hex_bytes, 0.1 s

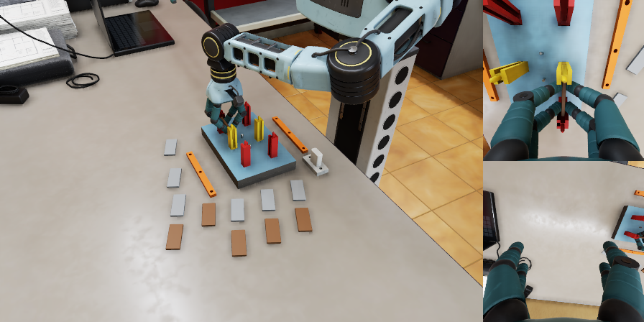R -211 367 1138, 0 100 0, 58 0 -82, 112, tips 19 -66 131, 19 66 131, -19 66 131, -19 -66 131. L -51 600 829, 0 100 0, -90 0 -43, 1, tips 19 9 130, 19 -8 130, -19 -9 130, -19 8 130. Camera 680, -1 66 75, 100 2 0

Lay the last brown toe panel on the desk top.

80080080080080080000080080080080080080080080080080080080080C7F86FF800800800FFF80080080080080080080080380D800800800
